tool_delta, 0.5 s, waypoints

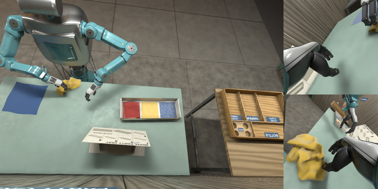R -505 1199 588, 6 100 -3, 96 -7 -26, 50, tips 15 15 124, 21 80 126, 4 79 125. L -255 1164 504, -12 98 -17, 56 21 80, 45, tips 15 -16 124, 21 -77 126, 4 -77 126. Base. Camera 2076, 11 90 42, 99 -13 0

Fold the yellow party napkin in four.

R471455473487494552500t500500500i500500500m500500500 L500500500t500500500i500500500 B500500500
